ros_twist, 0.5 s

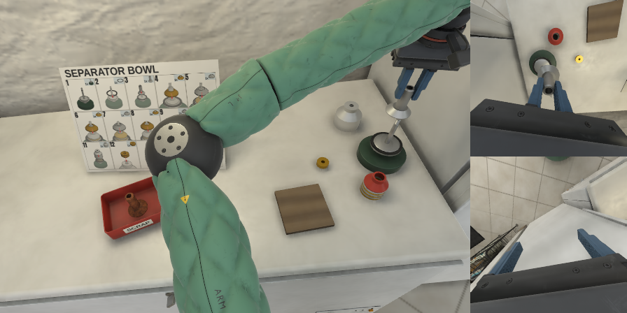R 692 -263 238, 0 0 -100, 0 100 0, 110. L 828 136 248, -1 0 -100, 0 100 0, 21. Camera 285 348 662, 59 21 -78, 24 -97 -8

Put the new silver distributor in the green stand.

right_twist: {linear: {x: 0.000, y: 0.001, z: 0.000}, angular: {x: 0.00, y: 0.00, z: 0.00}}
right_gripper: {position: 0.110}
left_twist: {linear: {x: 0.042, y: -0.038, z: -0.089}, angular: {x: 0.00, y: 0.00, z: 0.00}}
left_gripper: {position: 0.000}
